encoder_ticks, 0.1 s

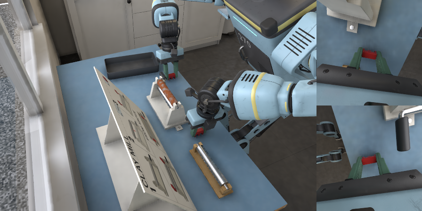R joints 126 32 -102 113 -87 66 -17, 448 -62 18, -2 24 -97, 99 12 1, 34. L joints -28 125 45 117 102 -58 -32, 461 273 19, 2 -15 -99, -99 -11 -1, 34. Torso joints 330. Camera 758 749 680, -21 -68 -70, -96 29 0
3480,2417,891,3337,1054,2801,1849,34,1734,3467,2563,3382,3204,1387,1681,34,330

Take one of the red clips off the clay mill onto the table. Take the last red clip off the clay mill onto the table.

3479,2417,889,3338,1051,2799,1850,55,1734,3467,2562,3384,3202,1388,1683,55,330
